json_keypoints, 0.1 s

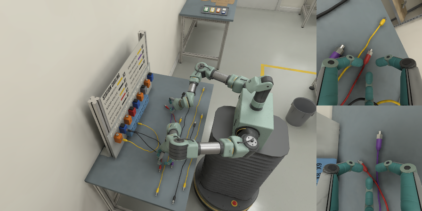R 554 -175 33, 58 -35 -74, -63 38 -68, 32, tips 0 -24 132, 21 12 132, -21 12 133. L 486 314 34, 16 66 -73, 16 71 68, 33, tips 0 25 132, 21 -12 132, -21 -12 133. Base. Camera 265 911 1299, 23 -62 -75, -95 -31 -3
{"right": {"points": [484.3, -132.6, 121.0, 569.8, -185.0, 50.2, 537.2, -165.2, 15.1], "thumb": [0.0, -23.7, 132.4], "index": [21.1, 11.5, 132.1], "middle": [-20.8, 12.0, 132.6]}, "left": {"points": [467.6, 234.6, 121.9, 490.6, 333.4, 52.4, 482.1, 295.3, 16.0], "thumb": [0.0, 24.8, 132.2], "index": [21.1, -12.2, 132.4], "middle": [-21.4, -12.4, 132.6]}, "base": [0.0, 0.0, 0.000]}

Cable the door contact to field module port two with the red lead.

{"right": {"points": [495.6, -138.6, 120.7, 590.6, -173.0, 51.0, 555.2, -160.1, 15.6], "index": [21.2, 11.5, 132.0], "middle": [-20.9, 12.1, 132.5]}, "left": {"points": [467.6, 234.7, 121.9, 490.5, 333.3, 52.2, 482.1, 295.6, 16.2], "thumb": [0.0, 24.7, 132.2], "index": [21.2, -12.3, 132.4], "middle": [-21.2, -12.1, 132.5]}, "base": [0.1, 0.0, 0.000]}
